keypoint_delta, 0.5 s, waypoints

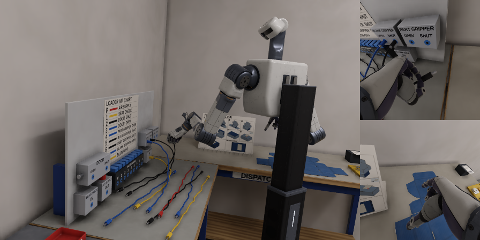R 674 346 2009, -23 93 28, 78 0 63, 72, tips 15 -12 123, 15 105 124, 6 43 74, -10 40 66, -22 39 60. L -19 455 1804, -14 93 33, 90 -2 44, 0, tips 18 -37 106, 20 -49 107, 7 -45 63, -10 -43 56, -22 -42 51. Base. Camera 574, 1 16 99, 100 -7 0

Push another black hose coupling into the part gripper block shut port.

R500500500503499503496499498t500500500i500500501m500500500r500500500l500500500 L490475491485486526502497509t503477485i505521482r500500500l501501501 B500500500
